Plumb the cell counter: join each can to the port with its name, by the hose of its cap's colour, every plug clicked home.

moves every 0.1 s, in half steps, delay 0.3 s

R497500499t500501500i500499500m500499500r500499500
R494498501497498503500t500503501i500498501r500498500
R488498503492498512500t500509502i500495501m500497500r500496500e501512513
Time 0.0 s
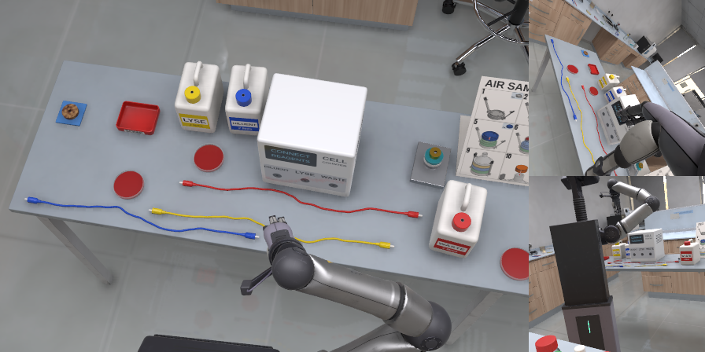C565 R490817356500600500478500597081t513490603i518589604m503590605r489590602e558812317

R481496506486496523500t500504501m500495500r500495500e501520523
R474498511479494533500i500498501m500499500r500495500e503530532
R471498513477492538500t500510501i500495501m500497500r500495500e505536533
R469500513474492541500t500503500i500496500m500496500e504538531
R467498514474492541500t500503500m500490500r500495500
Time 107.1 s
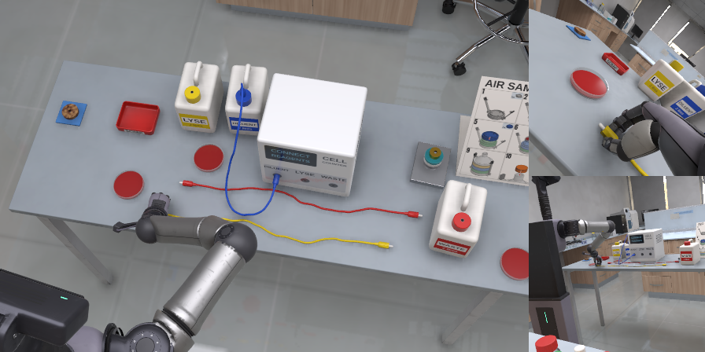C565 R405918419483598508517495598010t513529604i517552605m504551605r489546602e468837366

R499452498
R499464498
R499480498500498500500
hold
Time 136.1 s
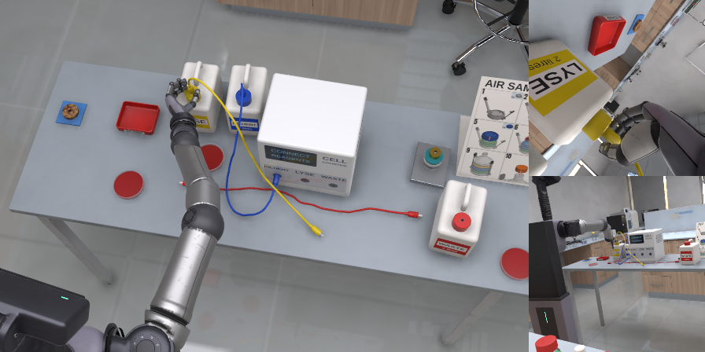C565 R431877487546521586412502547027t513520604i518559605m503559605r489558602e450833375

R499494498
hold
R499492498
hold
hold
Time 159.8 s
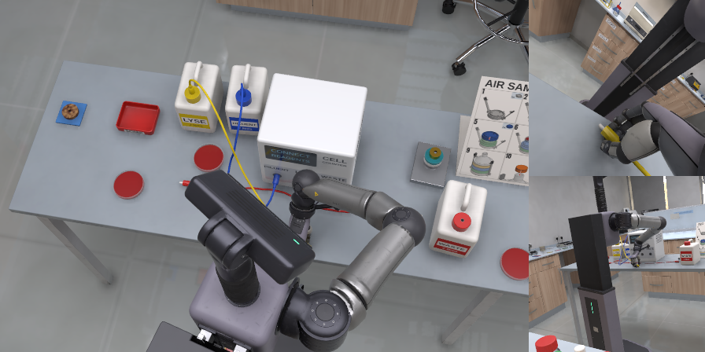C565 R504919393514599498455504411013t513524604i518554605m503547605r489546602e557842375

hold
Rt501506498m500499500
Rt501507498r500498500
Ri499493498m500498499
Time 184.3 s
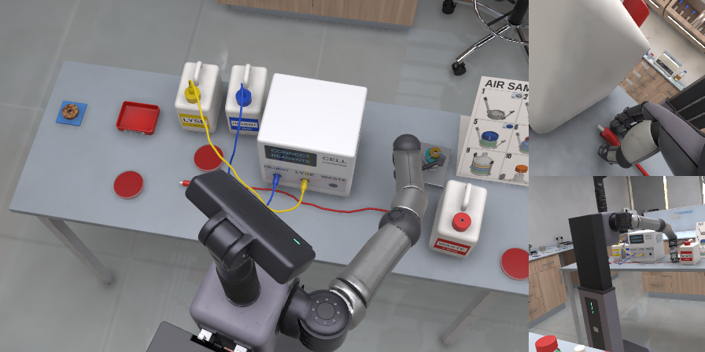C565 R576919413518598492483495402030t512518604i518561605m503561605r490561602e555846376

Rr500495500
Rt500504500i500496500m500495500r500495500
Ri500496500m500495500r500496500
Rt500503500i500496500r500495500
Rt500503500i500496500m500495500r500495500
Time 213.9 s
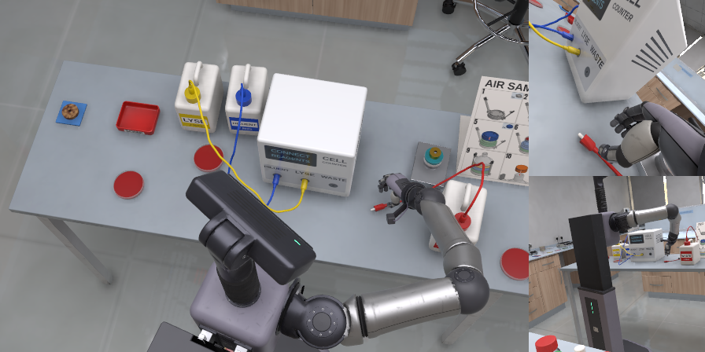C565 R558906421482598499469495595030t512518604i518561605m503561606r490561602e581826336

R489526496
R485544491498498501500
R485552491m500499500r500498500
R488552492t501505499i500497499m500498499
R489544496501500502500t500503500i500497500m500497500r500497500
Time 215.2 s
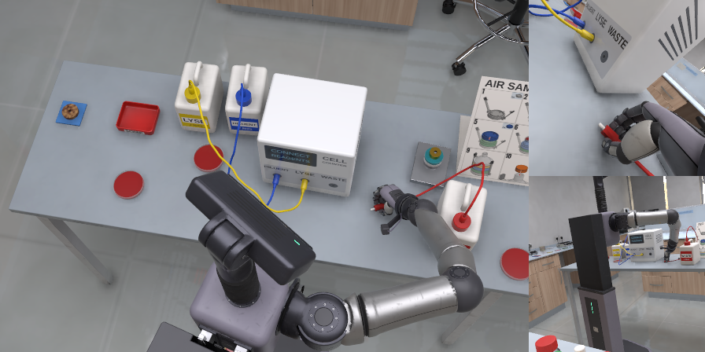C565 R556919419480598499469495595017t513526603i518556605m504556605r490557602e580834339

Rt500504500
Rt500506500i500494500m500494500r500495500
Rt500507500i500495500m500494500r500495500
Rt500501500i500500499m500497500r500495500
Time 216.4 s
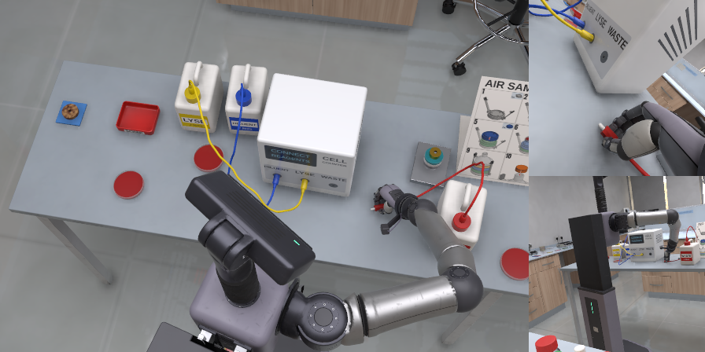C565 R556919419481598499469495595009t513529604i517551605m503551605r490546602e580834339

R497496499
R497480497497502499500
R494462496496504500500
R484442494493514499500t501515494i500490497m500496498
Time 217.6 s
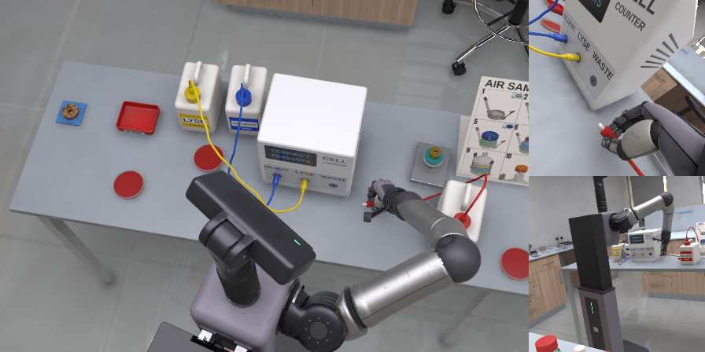C565 R549903416480598491491507599010t514528604i517551605m504550605r489545602e572804348

R467468479478542505500i499489496
R468472481479542507500
R469476483480540509500
R472482486479540511500
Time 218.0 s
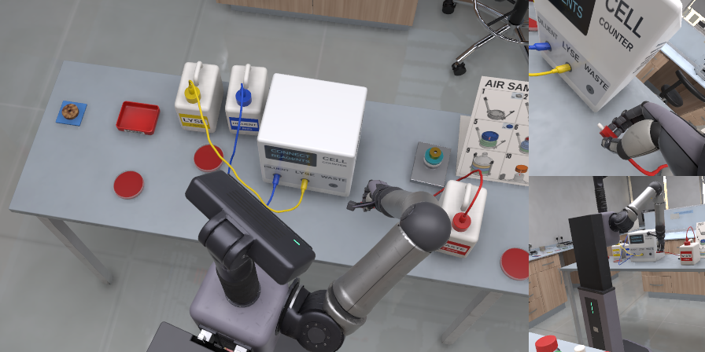C565 R544896412476596485516520597010t514528605i518551606m504551605r489545602e556787356

R473486488479540511500
R475490487480540513500
R473492488481540512500
R472496486482540514500
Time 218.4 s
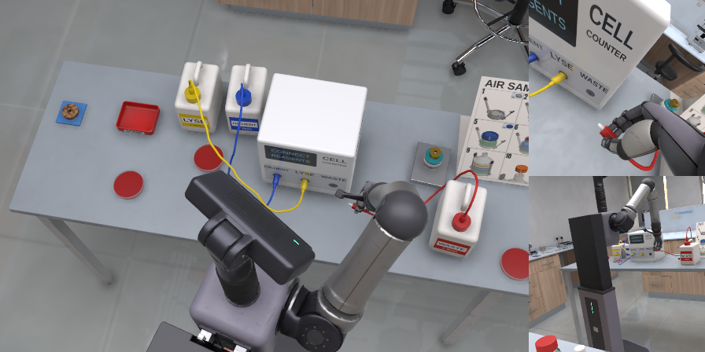C565 R539892408467592480537532587010t514528605i517551606m504550605r489545602e546781359

R475498487482540514500
R477500486483540516500
R477500488484540518500e505502502
R478502490484538520500
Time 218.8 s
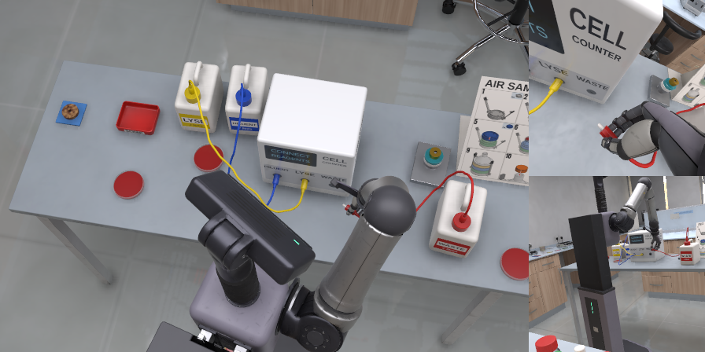C565 R534891406455587479553545572010t514528605i517551606m504550605r489545602e541778360

R479504492484538520500
R482506493484538520500
R482508493485540522500
R482510494488540523500
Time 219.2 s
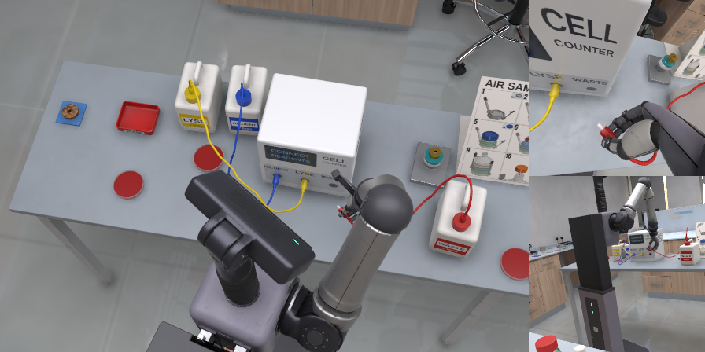C565 R530891404442580483563557553010t514528605i517551606m504550605r489545602e540778361

R485512496491538524500
R488516498491538525500
R489518500494536527500
R491522504497536528500
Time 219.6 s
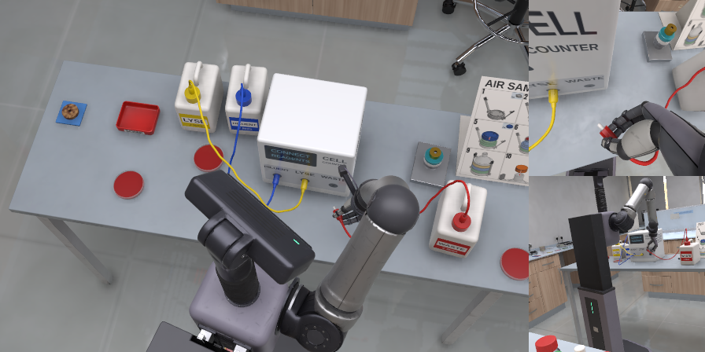C565 R527892403430570491565569533010t514528605i517551606m504550605r489545602e543780361

R492524506499536529500
R495526509500536530500
R496530511503534532500
R497530512504534531500
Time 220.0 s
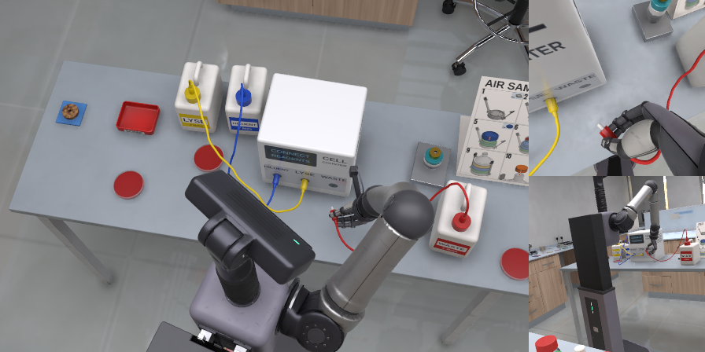C565 R525895403419559505559579516010t514528605i517551606m504550605r489545602e551785360

R496530515504532531500
R493528520503530527500
R491526525503526523500
R491520530502518514500
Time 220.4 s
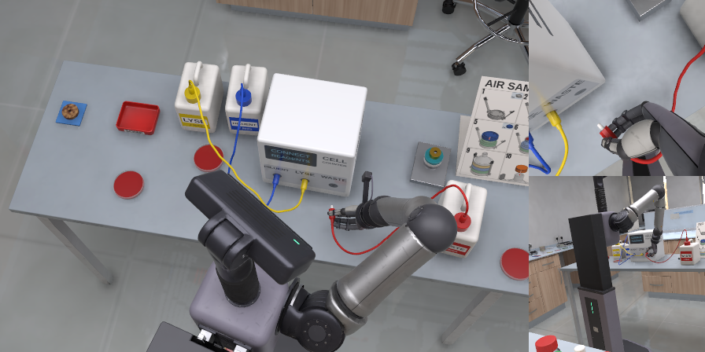C565 R524899406413543523545589506010t514528605i517551606m504550605r489545602e563796357

R492514532501510508500
R492506523
hold
hold
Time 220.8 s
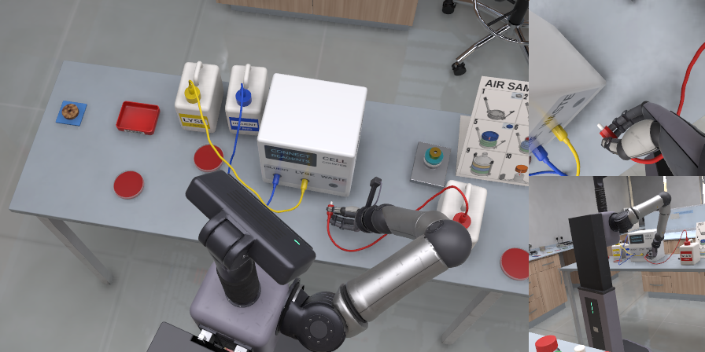C565 R523904410412530537533594501010t514528605i517551606m504550605r489545602e571807354

R500498500
hold
hold
R502498514500502500500
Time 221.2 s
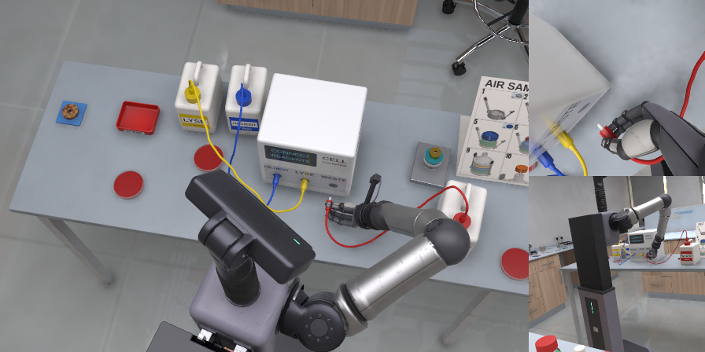C565 R522905413412528538531595501010t514528605i517551606m504550605r489545602e570809356

R506496528502502499500
R508496540502504499500
R508498540
R505498533
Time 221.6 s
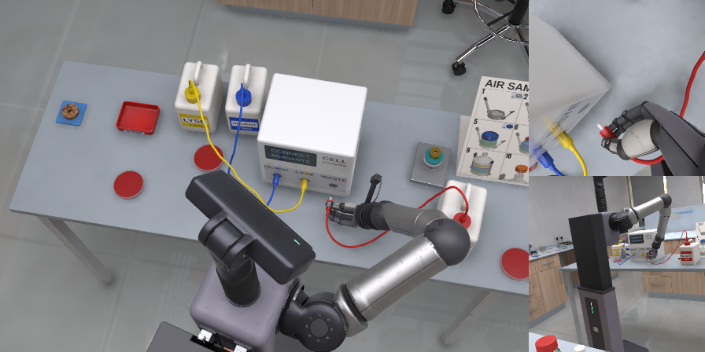C565 R523904413412528539531595501010t514528605i517551606m504550605r489545602e570809356

R504498524
R503498516
R501498513
Rt501518494m500494498
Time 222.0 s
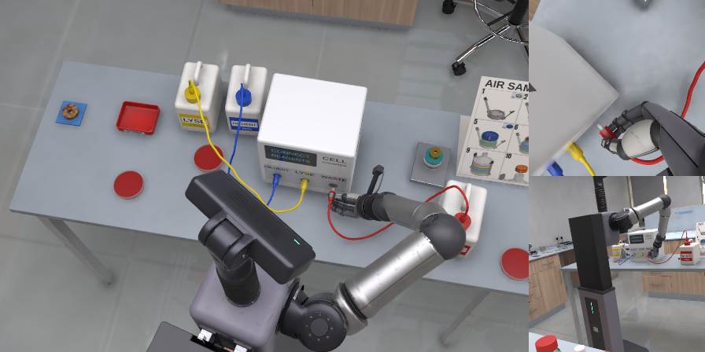C565 R524904420413528540531595501010t514528605i517551606m504550605r489545602e569810359

R499498509t501520493i500488496
Rt502522491i500487495m500493497
Rt502523491i500486495r501497499
hold
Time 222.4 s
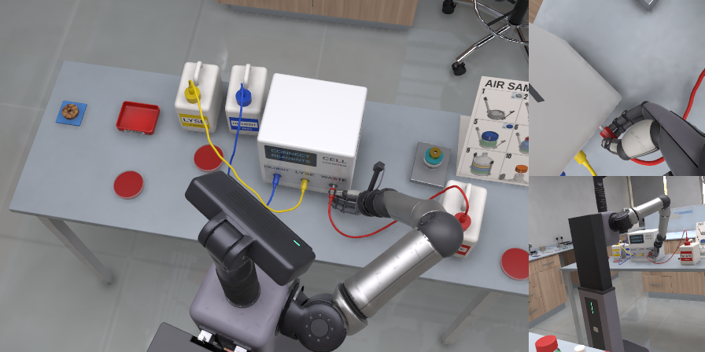C565 R525904422413528540531595501010t513528605i517551606m504550605r489545602e568810360

hold
R498498501
R496498491
R493498475
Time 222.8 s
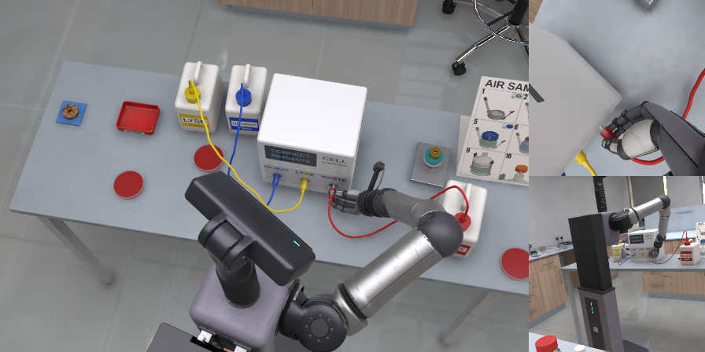C565 R525904422413528540531595501010t513528605i518551606m503550605r490545602e568810360

R492498460t502520493i499488496m500494498
R490498456t501517494i499490497m500495498r500498499
R489498463t501518493i499489496
R491498478m501494498
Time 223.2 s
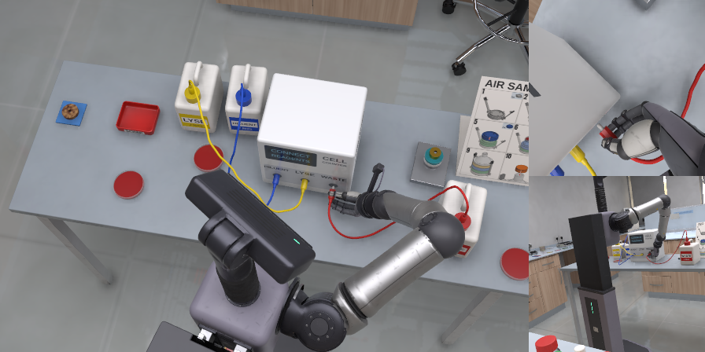C565 R524904420413528540532595501010t513528605i518551606m503550605r490545602e569810359

Rt501517494i499489496m501495498
hold
hold
hold
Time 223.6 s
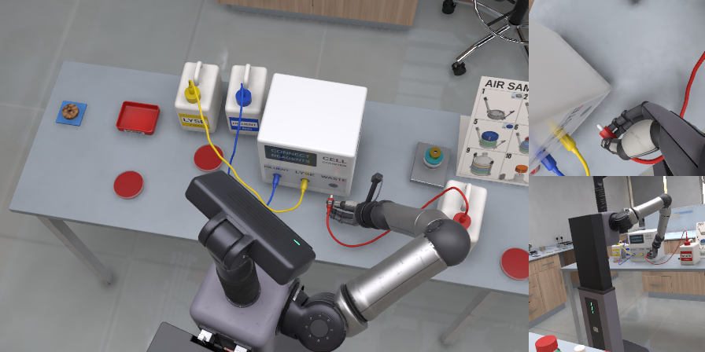C565 R523904414413528540532595501010t513528605i518550606m503550605r490545602e570809355

hold
R499500498
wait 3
R501498517
R504498535500502500500
R507498543
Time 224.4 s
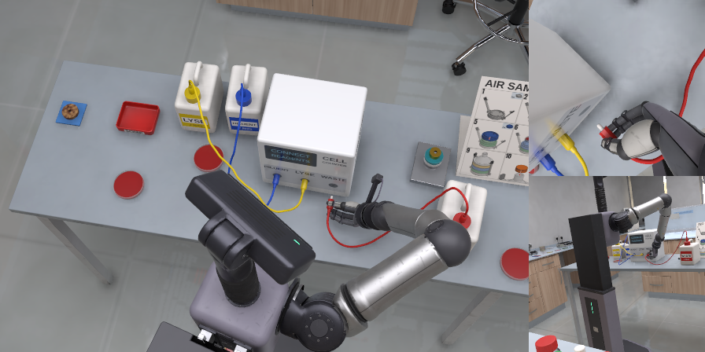C565 R523904414413528540532595501010t513528605i518550606m504550605r490545602e571809355

R506498539498502501500
R504498529
R502500519
R500500511
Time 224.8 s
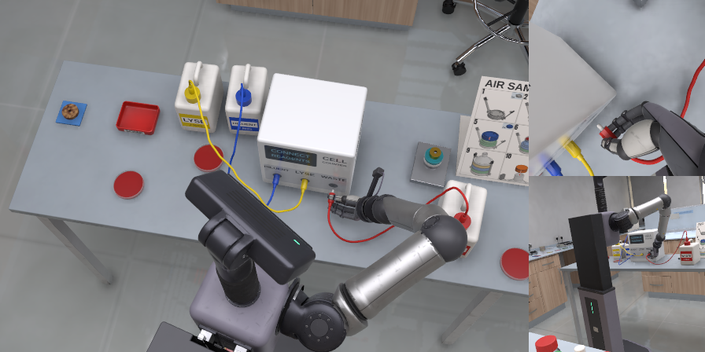C565 R524904419413528541532595501010t513528605i518550606m504550605r490545602e569809357

hold
Rt502520493i499489496m500494498
Rt502522491i499487495m500494497
Rt502524491i500486495m500493497r500497499
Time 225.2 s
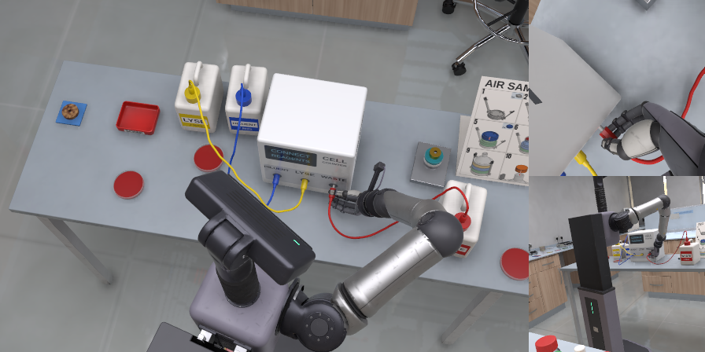C565 R525904421413528541531595500010t513528605i518550606m504550605r489545602e568810360

hold
R500498500
R498498494
R497498482
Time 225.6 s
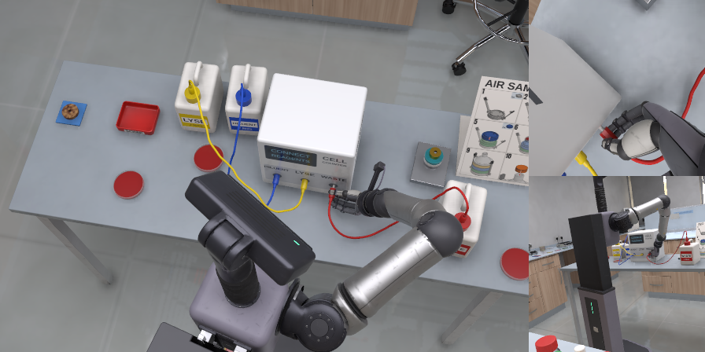C565 R525904422413528541531595500010t513528605i518550606m503550605r489545602e568810360

R492500466t502521492i498488495
R490502456t501518494i498490497m500494498
R487502460
R489500470t502520493i499489496
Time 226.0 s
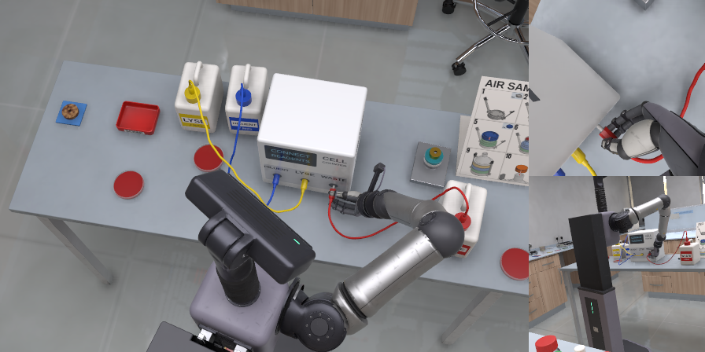C565 R525904420413528541531595500010t513528605i519550606m503550605r489545602e568809359

Rt501519494
Ri500489496
hold
hold
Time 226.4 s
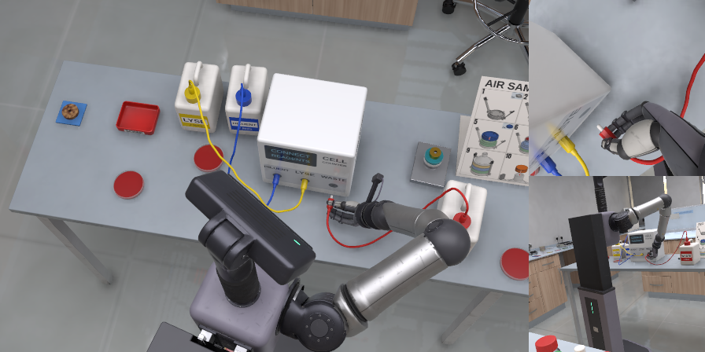C565 R523905414413528541531595500010t513527605i517550606m503549606r489545602e570809356

R499500513
R501502528
R501502537500502500500
R501502537
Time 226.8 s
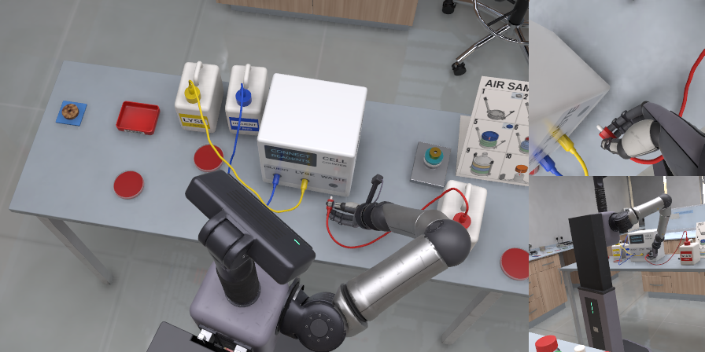C565 R523905414413528541531595500010t513527605i518550606m503549606r489545602e571809355

R501502528
R502500521
R500500515
R499498513
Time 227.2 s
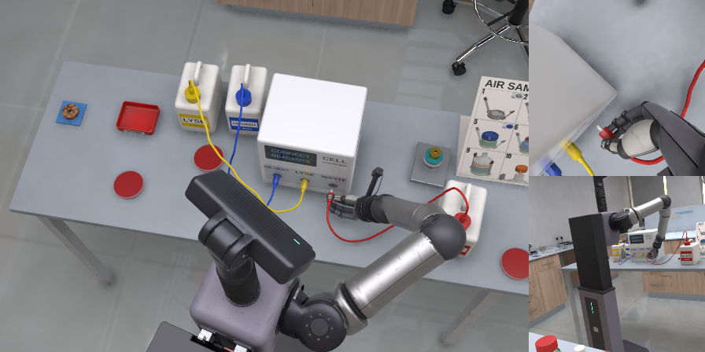C565 R524905419414528542531595500010t513527605i518550606m503549606r489545602e569810358

hold
R501498506502502499500
Rt502522492i499488495m501493497
Rt502524491i499487495
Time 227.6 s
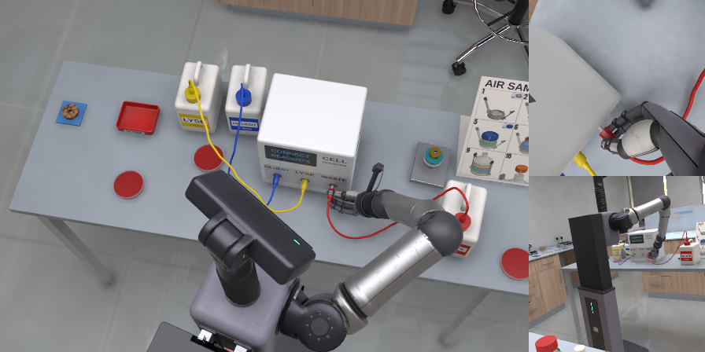C565 R524905422413528542531595500010t512527605i518550606m503549606r489545602e568811360

Rt503526490i499486495m501492497r501497499
hold
R499498509t503526489i499485494
R501498517t503527489
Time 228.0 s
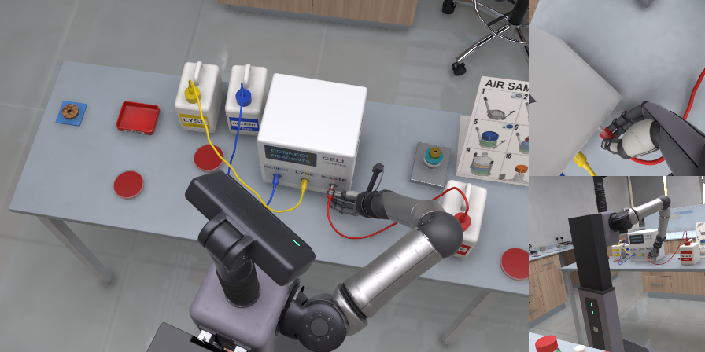C565 R524905422414528542531595500010t512527605i517550606m503549606r489545602e568811360

R501496523
R502498525
R502498525
R502500521
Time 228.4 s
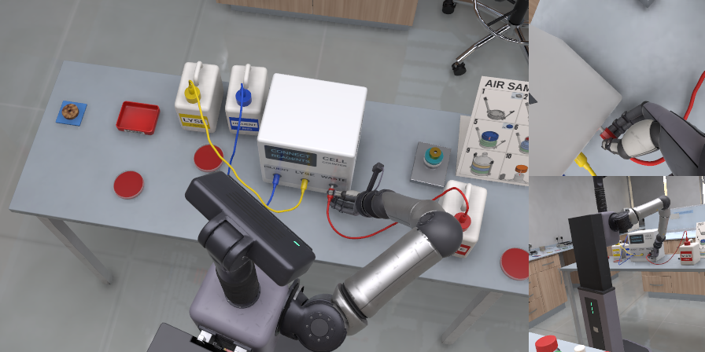C565 R524905422414528542531595500009t511527605i516550606m504549606r489545602e568811361

R503498518
R503496518
R503494518
R503496518
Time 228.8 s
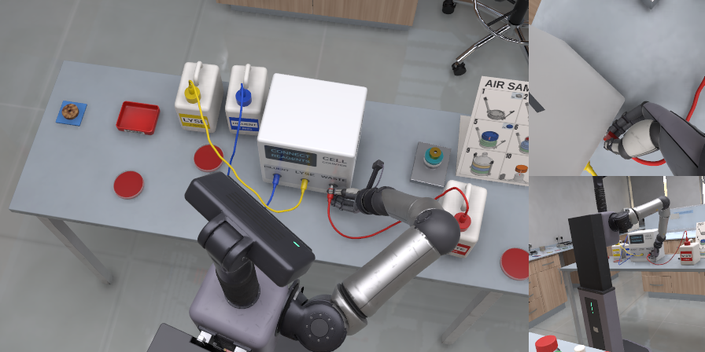C565 R524905424414528542531595500006t509530605i516547605m504548606r489546603e567811362

R503498516
hold
hold
R502498514
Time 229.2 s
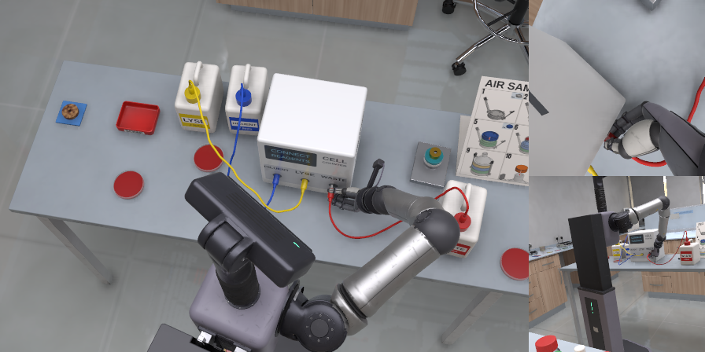C565 R525905424413528542531595500006t508529605i516548605m504548606r489547603e567811362

hold
hold
hold
R499498507
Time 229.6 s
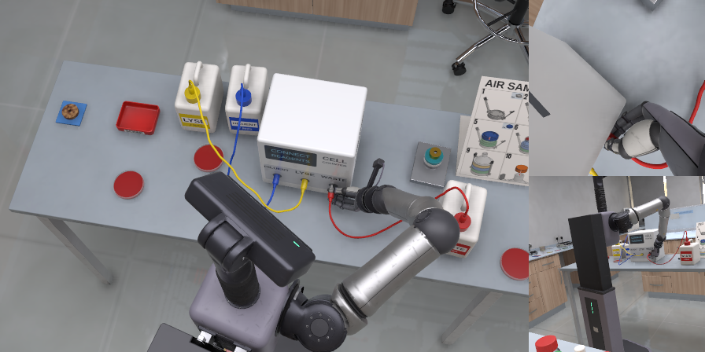C565 R525905425414528542531595500006t508529605i516548605m504548606r489547603e567811362

R498498501t508524490i501488495
R498498496t508523491i501489496m500494497
R498500490
R496500485t506523491
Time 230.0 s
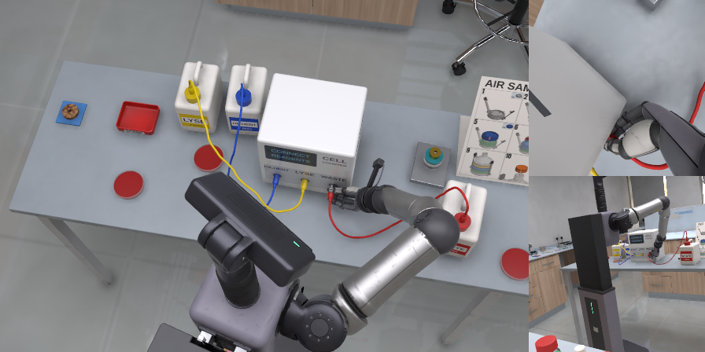C565 R525905425414528542531595501007t508528605i516548605m504548606r489547603e567811362

R493498475t503521492r500497499
R491498469r500498499
R490498465t501521492
R489498463
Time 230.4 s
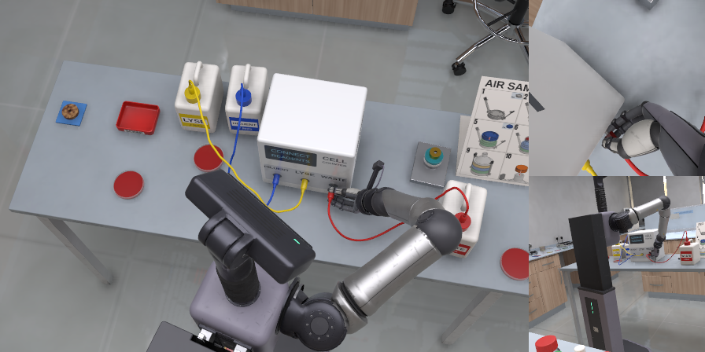C565 R524905423414528542531595501007t513529605i518548606m503549605r490545602e568811361

R490498467
R492498477
hold
Rt500521492
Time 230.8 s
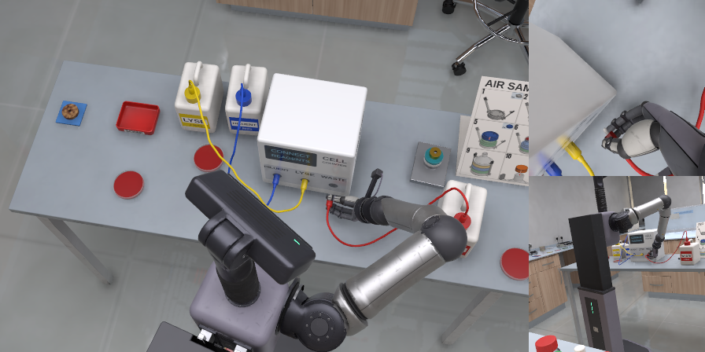C565 R523905417414528543531595501008t512528605i518548606m503549606r489545603e570810358

hold
hold
R498498496502494495500
R499498492505488487500
